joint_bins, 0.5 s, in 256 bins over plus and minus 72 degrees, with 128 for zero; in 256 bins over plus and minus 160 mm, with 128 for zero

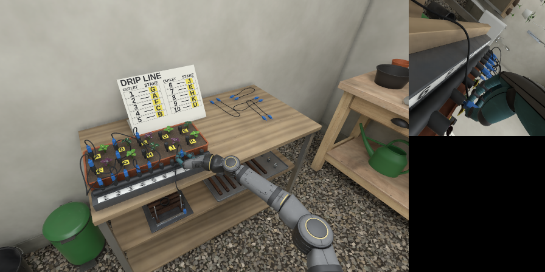R joints 34 85 89 55 -15 25 -156, 763 95 932, 98 14 -14, -14 99 0, 7, tips 11 29 104, 20 48 104, 3 49 105. Torso joints 417. Base. Camera 147 273 1544, 71 -32 -63, -40 -91 0

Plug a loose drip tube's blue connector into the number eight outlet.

128 129 128 127 128 128 127 0 129 128 128 128 128 128 128 128 128 128 128 128 128
